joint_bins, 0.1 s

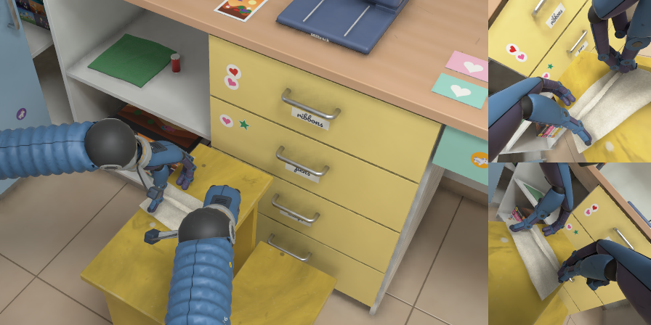R joints 49 12 -85 85 34 -32 17, 595 268 524, 10 22 -97, 41 88 24, 0, tips 15 40 143, 23 46 142, 6 46 143, -10 36 58. L joints -8 22 -7 116 -9 -76 52, 516 380 514, 1 0 -100, -81 -58 -1, 70, tips 14 4 142, 23 -80 142, 6 -81 142, -8 -31 69. Torso joints 322. Camera 457 -385 1448, 18 65 -74, 97 -24 3

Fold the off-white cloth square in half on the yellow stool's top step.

128 128 128 128 128 128 128 0 128 128 128 128 128 128 128 128 128 128 128 128 128 128 128 128 128 128 128 151 128 128 128 128 128 128 128 128 128 128 128 128 128
